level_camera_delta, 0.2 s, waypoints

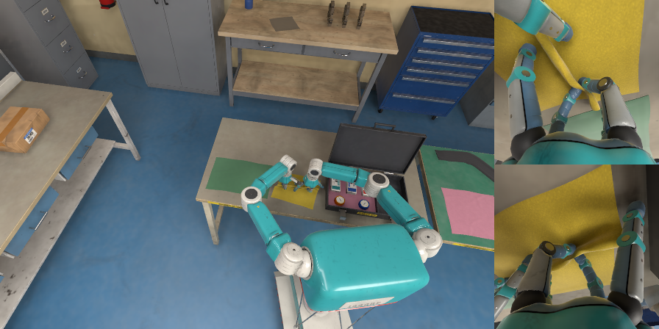R 352 1347 788, 0 100 0, 12 0 -99, 0, tips 0 -10 120, 85 0 117, 0 1 118, -76 0 122. L 213 1347 813, 0 100 0, 12 0 -99, 0, tips 0 13 123, 75 0 122, 0 2 118, -75 0 122. Base. Camera 1360, 0 82 58, 100 -1 0

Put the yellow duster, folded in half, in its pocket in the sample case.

R501474499501498500500t500521484i500500500m500473474r499500500 L500474500499500500500t500473479i502500499m500527473r500500500 B499500500
